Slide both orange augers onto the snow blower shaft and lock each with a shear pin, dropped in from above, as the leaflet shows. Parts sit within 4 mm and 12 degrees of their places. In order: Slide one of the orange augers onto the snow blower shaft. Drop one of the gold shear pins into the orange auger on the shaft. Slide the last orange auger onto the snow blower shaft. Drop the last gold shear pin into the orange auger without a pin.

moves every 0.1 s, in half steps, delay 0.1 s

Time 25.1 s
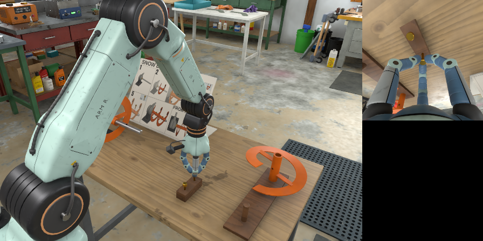C530 R518653434500600500503500600009t500488646i511507646m489506646e481525391

R500456500
R500470500i489493493m513492492
R500482500
R500490500
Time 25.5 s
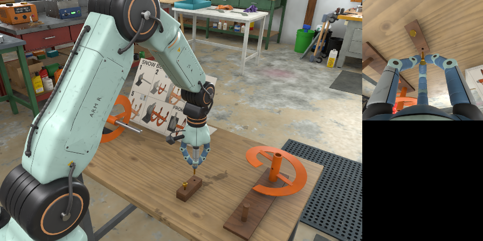C530 R518645434500600500503500600009t500488646i512507646m489506646e478521387

R500496500i488493493
hold
hold
R489494504500496500500
R471484511500488500500
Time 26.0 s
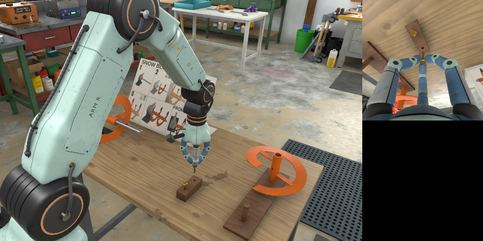C530 R518644434500600500503500600009t500488646i512507646m489506646e477521387

R447468519502478500500
R427456525502470502500
R414450529502466502500
R412450530502464502500t500511494i487492492m514491491
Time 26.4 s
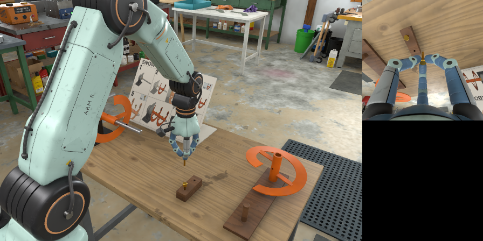C530 R507637438500600501488499599009t500488646i512507646m489506646e471517384

R408448532502462502500t500513493i485491491m516490490
R408446532500464502500t500514492i483490489m518489488
R408446532500464502500t500515491i482489488m519488487
R408446532502464502500
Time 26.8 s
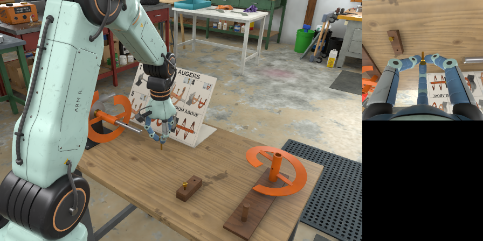C530 R486625446500600502459498591009t500488646i511507646m489506646e460511378

R409450536503466504500t500515491
R411458540503470504500t500516491i481489487m520487486
R414470552500480502500i480488486m521487485
R415480559500490502500t500517490
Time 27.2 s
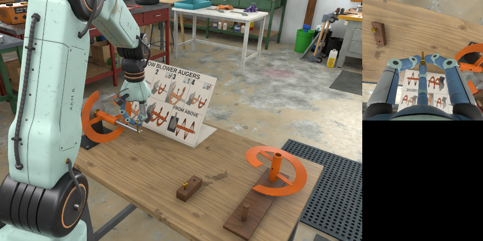C530 R466615455498600504439496579009t500489646i511507645m489506646e455510378

R416488565500496502500
R417492569
R415494572
R421494571
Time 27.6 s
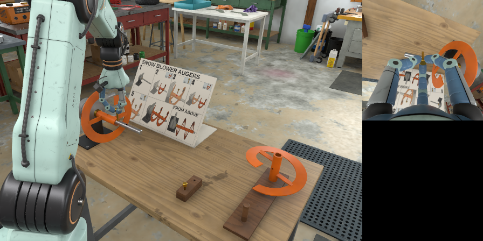C530 R450612467498600503436497577008t500489646i511507645m489506646e452514386

R436496576
R453502581
R479512581
R500520573
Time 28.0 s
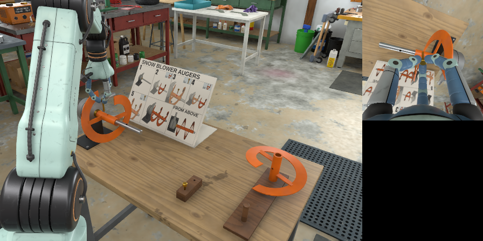C530 R436611484498600503436497577008t500489646i511507645m489506646e446521400

R508526547
R506530523
R501524506t500515492i483489489m519488487
R500518500t500512494i486492492m515490490
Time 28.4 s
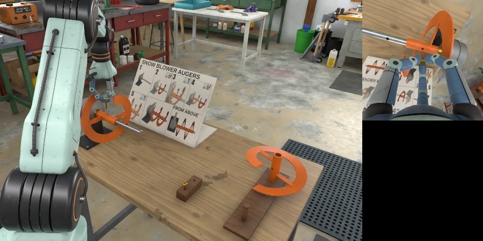C530 R436617495498600503436496577008t500489646i511507645m489506646e445529410

hold
hold
Ri487492492
hold
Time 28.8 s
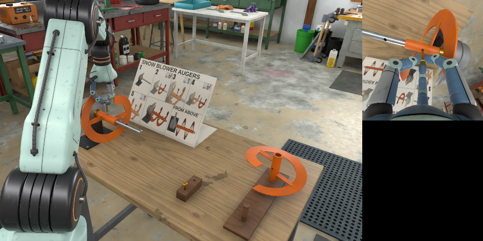C530 R436619495498600503436496577009t500488646i511507645m489506646e445530411

hold
R500504500t500512494m515491491
R500506500
R502508500
R502512500502498500500
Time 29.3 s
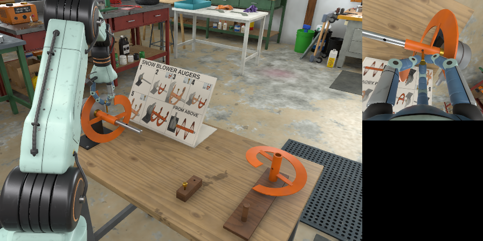C530 R436620495498600503436496577009t500488646i511506645m489506646e445530411

R500514498
R500512498500500500500
R500510500
R500508500
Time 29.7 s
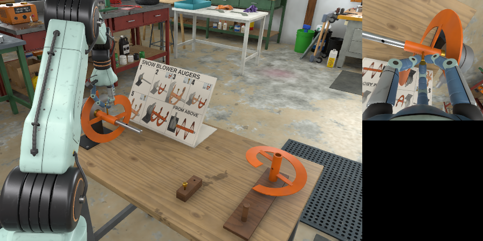C530 R436623495498600504436495577009t500488646i511506645m489506646e445530411

hold
R500502500
hold
R500500500i488493493m514491492
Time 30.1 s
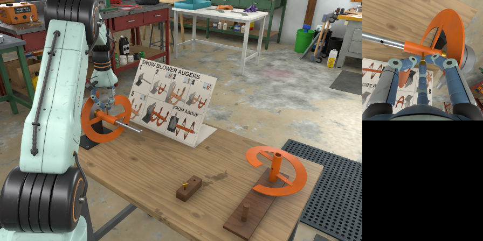C530 R436624495498600504436496577009t500488646i511506645m489506646e445531411

R500500500
R500506500500500502500
R500514500t500511494m514491491
R500522500503500504500
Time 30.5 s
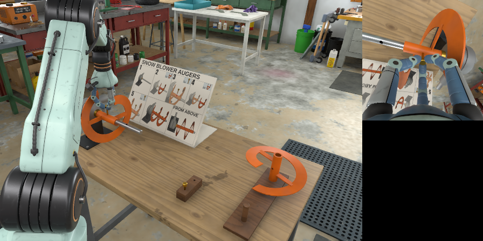C530 R436625495497600504436495577009t500488646i511507646m489506646e445531412

R500526500505500505500
R500524500
R500516500502500502500t500509496i491494495m511493494
Rt500503498i497498498m504498498
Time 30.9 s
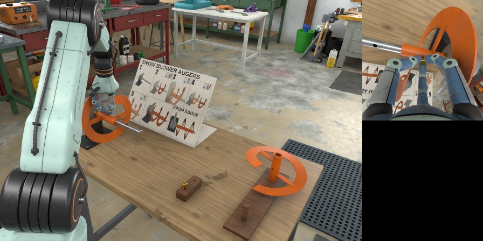C530 R436630495494600506436491577009t500488646i512507646m489506646e446531412

R500502500t500499500i501500500m499500500
Rt500497500i502501500m497501500
Rt500496500i503502500m497501500
hold
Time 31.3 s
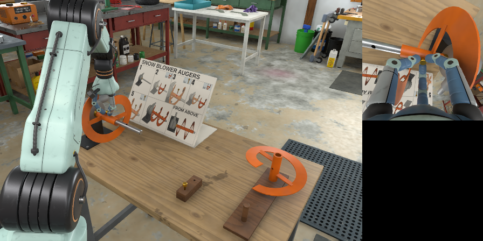C530 R436630495494600507436491577015t500485646i514508646m487508647e446531412

Ri501501500m498501500
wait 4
R498500500
hold
R498500500
Ri501501500
R498500500
hold
R498498500
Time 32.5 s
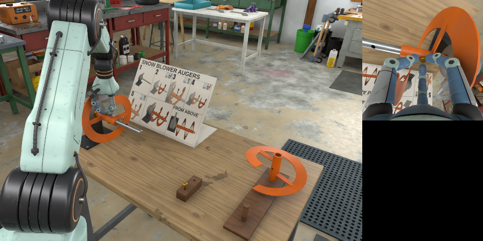C530 R436630495494600507436491576018t500483646i514508645m485509647e446531412

R500488500
R500472500i502502501
R502448498i501502501
R503428495
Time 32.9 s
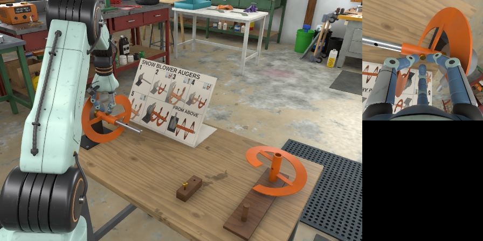C530 R436626495494600507436491576019t500483646i515509646m485509647e446530411

R507418495t500499500
R511416496t500493500i505502500m495503500
R523432492498500500500t500485500i512506500m488507500
R538450485
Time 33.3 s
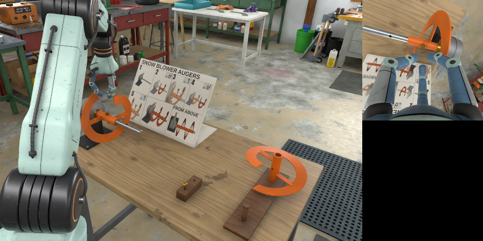C530 R439607493494600507436491576031t500476646i520512646m480511647e447525405

R563474479498502500500m492505500
R583498473
R594510469498502498500
R598516467
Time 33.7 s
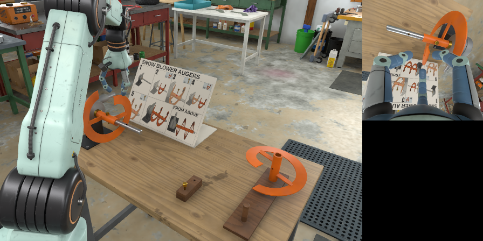C530 R455605488494600506437492577047t500468646i527516646m472516647e453522400

R600520466500502498500
R602520466498504498500
R602518466497504496500
R600518466
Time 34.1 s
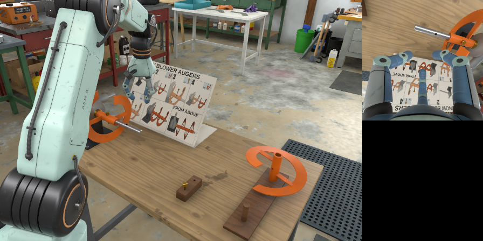C530 R474608481494600505439493579048t500468646i527516646m472516647e459521397

R602520466498502498500
R602520466498502498500
R600520468499502496500
R600520468499504496500
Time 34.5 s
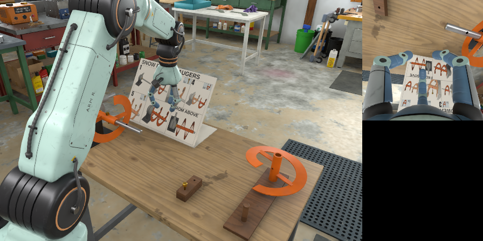C530 R497613473496600504439494579048t500468646i527516646m472516647e466522395

R600518466
R602520466498502498500
R602518466498502498500
R598520467497502496500
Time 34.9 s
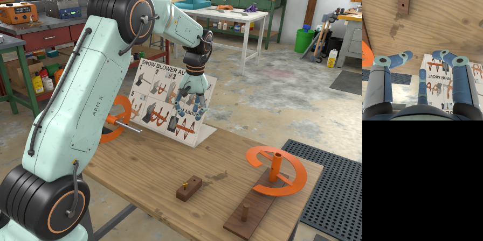C530 R521617465496600503441495581048t500468646i527516646m472516647e477526395

R600520466
R600520468500504498500
R600518468498504498500
R600518466
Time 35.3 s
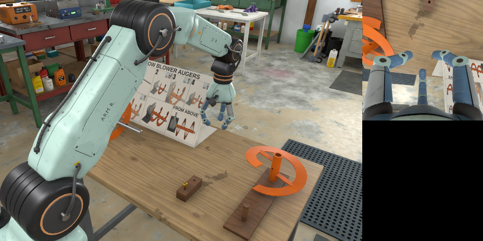C530 R540621458497600503443496582048t500468646i527516646m472516647e485531396

R600520466499502496500
R600520466499504496500
R600520466
R598520469498502498500
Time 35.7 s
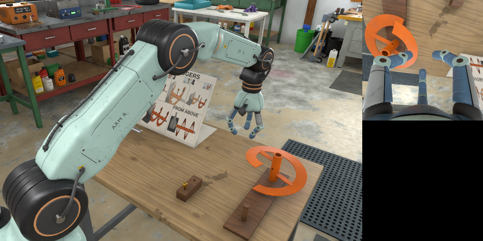C530 R562625451498600501444498583048t500468646i527516646m472516647e497540396

R596522469498502498500
R589524472500502498500
R571530477
R554536483499502496500
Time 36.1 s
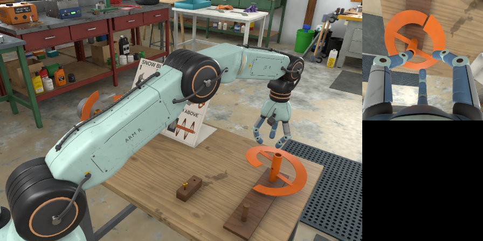C530 R584631443499600501445499584048t500468646i527516646m472516647e512560396

R529532491
R511524496
R502512500
R500506500500500500500
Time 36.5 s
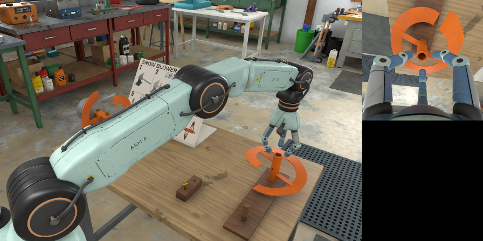C530 R588636442500600500446500584048t500468646i527516646m472516647e515565396

hold
hold
hold
R500518500
R502536500
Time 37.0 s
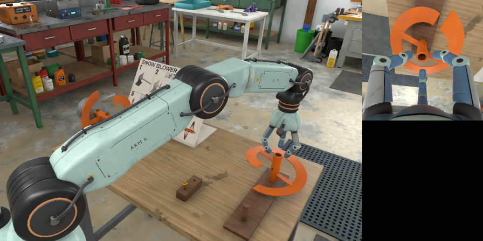C530 R588636442500600500446500584048t500468646i527516646m472516647e515565396

R502550500
R500554500
R498554498
R500546500
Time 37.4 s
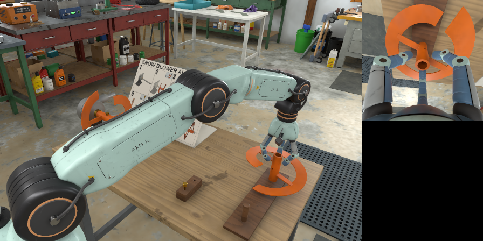C530 R588646442500600500446500584048t500468646i527516646m472516647e516568396

R500534500
R500522500
hold
hold
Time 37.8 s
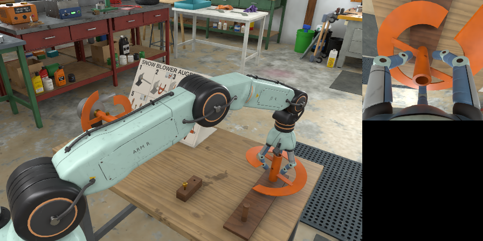C530 R588654442500600500446500584048t500468646i527516646m472516647e516571397

Rt500505500i495497500m505497500
Rt500511500i490494500m511494500
Rt500511500i490494500m511494500
Rt500502500i496498499m504498499
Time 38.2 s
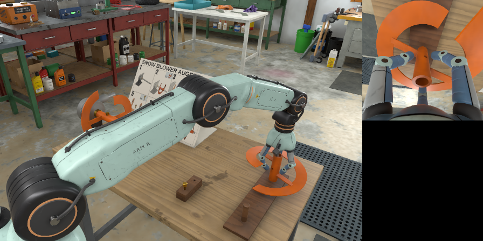C530 R588654442500600500446500584033t500475646i521512647m479512647e516571397

Rt500511495i485492492m515491492
Rt500519491i477487486m524486485
R500498500t500512495i485491492m517490491
R500486500t500513494i483490490m519489489
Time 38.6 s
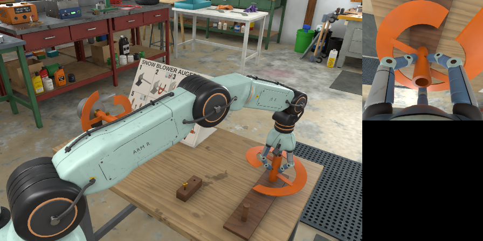C530 R588654442500600500446500584023t500480645i516509645m483510646e516571397

R500470500t500516492i479488487m522487486
R500448500t500519490i476487484m525485483
R500430498t500522488i473485481m528483480
R500440498t500525486i470484479m531482477
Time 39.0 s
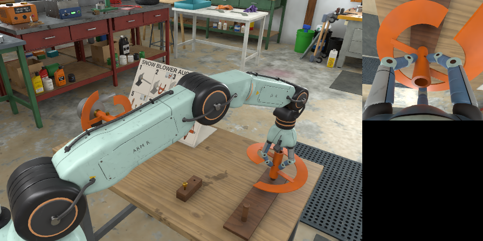C530 R588647442500600500446500584023t500480645i516509645m483510646e515567396

R500460500t500526485i469483477m532481475
R500480500
hold
hold
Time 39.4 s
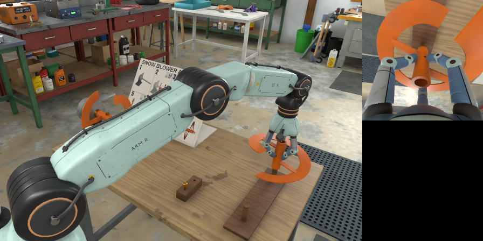C530 R588640442500600500446500584022t500480645i516509645m483510645e515566396

hold
R498484500
R498472500
R496456501500500502500
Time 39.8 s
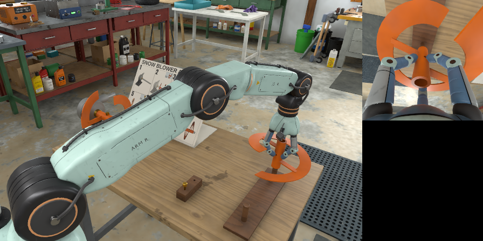C530 R588638442500600500446500584022t500480645i516509645m483510645e515565396

R490448500499504506500
R474452501501510516500
R458464501501516526500
R447474501502518532500i470484478
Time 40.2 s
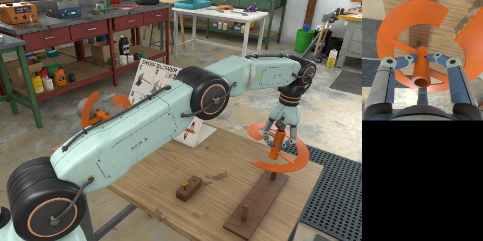C530 R582629442489599501452494587022t500480645i515508645m483510645e516567395

R443478502502518532500
R441484502500518535500
R441488500500520535500
R441494500500520535500
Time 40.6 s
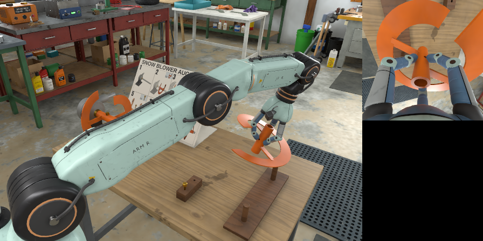C530 R571626443468595504465484592022t500480645i515509644m483510645e517569395

R437494501502520534500
R435498501500520536500
R437498501500520536500
R439498500502520534500
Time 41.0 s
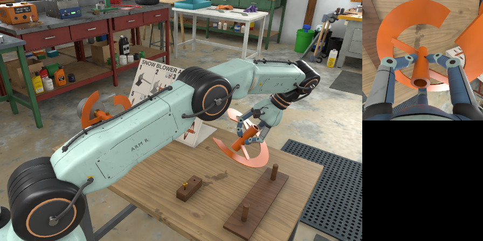C530 R556626444445582512486477596022t500480645i515509644m482509645e516564393

R437498501502520534500
R437498501500520535500
R439498500500520535500
R439498500500520535500t500525485i472484479m533482476
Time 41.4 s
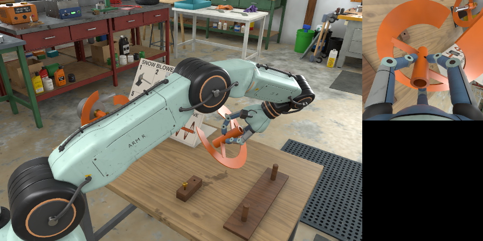C530 R544625445430569521504475597022t500480645i514509644m482509646e515559392

R437500499502520536500
R437500499502520536500
R439498500500518535500
R439498500500518533500
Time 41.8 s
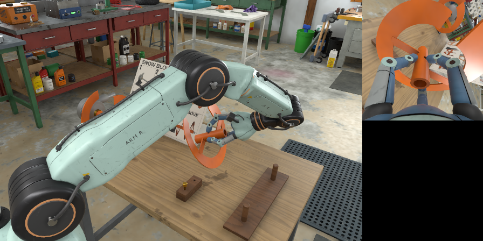C530 R528625446418547534526478594022t500480645i514509644m481509646e512553389

R435500501500520535500t500525486i474483480m534483475
R435500501500520535500
R437500501502518534500
R435500499502518534500
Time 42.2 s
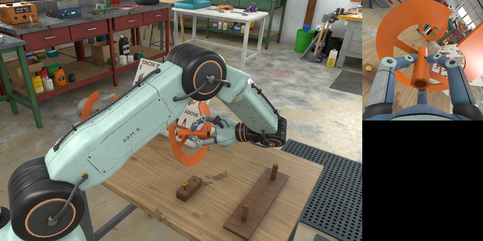C530 R515625447415525546544486589022t500480645i514509644m481510646e511550389

R435500501500520535500
R440504502499518531500
R446512503501514526500
R452526506501510520500t499524486i475483481m534484475
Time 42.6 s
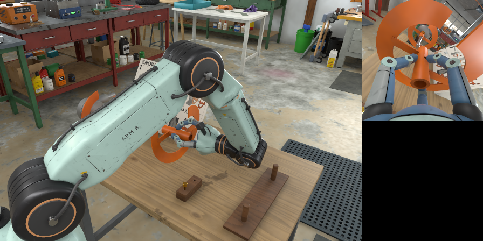C530 R502626448419506558558497582022t500480645i514509644m481510646e510550390

R457536509501508516500
R466544512
R472546515
R474536517500500500500
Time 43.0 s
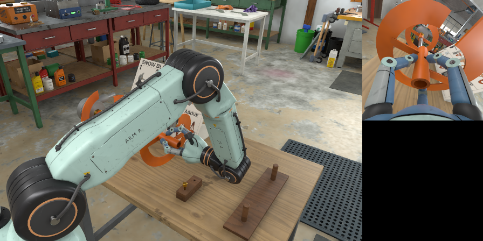C530 R495634451420500561561501580022t500480645i514509644m482510646e511555394

R474520517t499524486m534482474
R478508514
R486500511
hold
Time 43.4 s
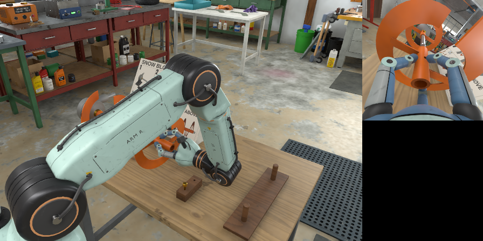C530 R490638454420500561561501580022t500480645i514509644m482510646e510559398

hold
hold
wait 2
R494496503
R489496508500500498500
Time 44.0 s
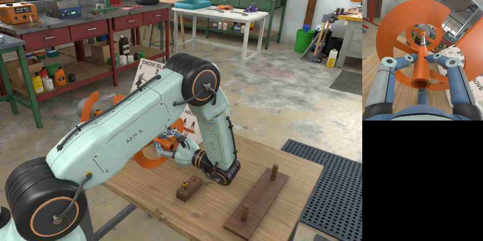C530 R490638455421500561561501579022t500480645i514509644m482510646e509559398

R482494513501500494500
R474492517500502490500
R475492519501502492500
R476494516499500496500t499524486
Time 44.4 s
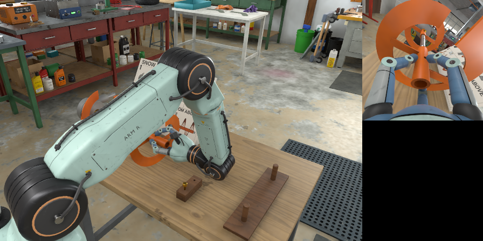C530 R485637459421505561561498579022t500480645i514509644m482510646e506555400

R482496513500500498500t499524486
R487498508t499524486
R491498506t499524486
R494498503t499524486
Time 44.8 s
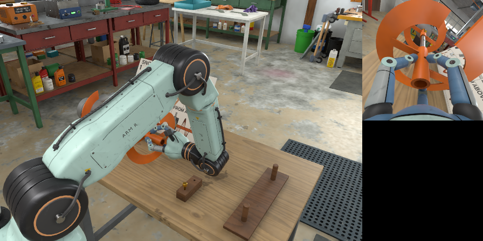C530 R482637461421506561561497579022t500480645i514509644m482510646e504554401

Rt499524486m535482473
R500498500t499524486
Rt499524486
Rt499524486
R498496500t498524486
R491496506t498524486i475484482
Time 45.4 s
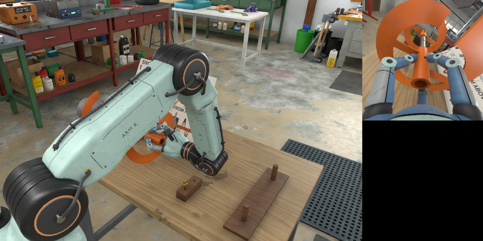C530 R481637461421506561561497579022t500480645i514509644m482510646e503554402

R482498513t498524486
R466498524t498524486
R451498535t498524486
R444496540t498524486
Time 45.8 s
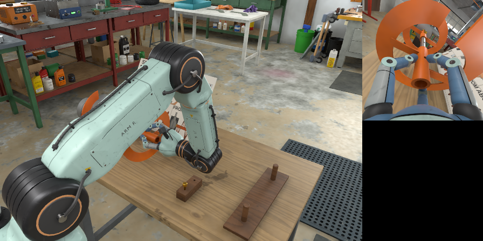C530 R474637467421505561561497579022t500480645i514509644m482511646e499554406

R444498540t498524486
R444498540t498524486
R448498538t498524486
R457496532t498524486m535481472
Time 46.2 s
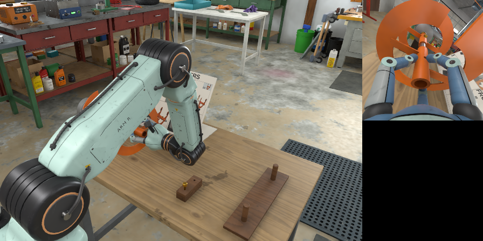C530 R464637475421506561561497579022t500480645i515509644m482511646e494553410

R469496522t498524487m534481473
R482496513t498524487i475484483
R489498506t498524487
Rt498524487i475485483
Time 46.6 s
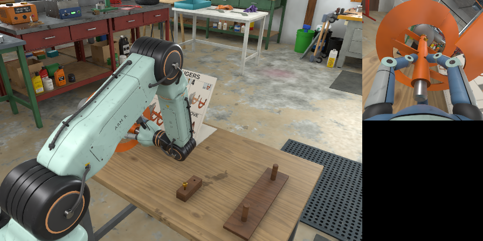C530 R458637479421506561561497579022t500480645i515508644m482511646e489553414

Rt498524487
R496496503t498524487i476485483
Rt498524486
Rt498524487
Rt498524487
Rt498524487
Rt498524487
Rt498524487i476485484
Rt498524487
R498500500t499518491i481488489m528485482
Rt500506497i493496497m510494495
Rt500499500i501500500m499500500
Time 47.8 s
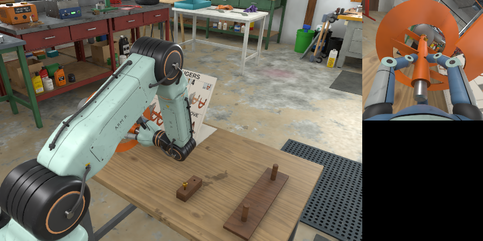C530 R458637479421505561561497579022t500480645i515509645m482511646e489553414

Rt500497500i502501500m498501500
R496498501498500500500t500496500i504502500m497502500
R498500500
Rt500499500
